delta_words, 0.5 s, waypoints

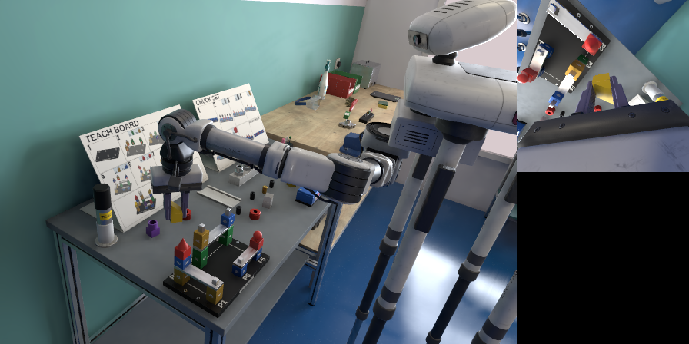R -139 516 723, -1 100 0, -93 -1 -37, 27. Base. Camera 1579, 6 47 88, 99 -12 0

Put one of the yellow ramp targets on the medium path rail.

R right 82 up 11 near 73 cw 37 close 27
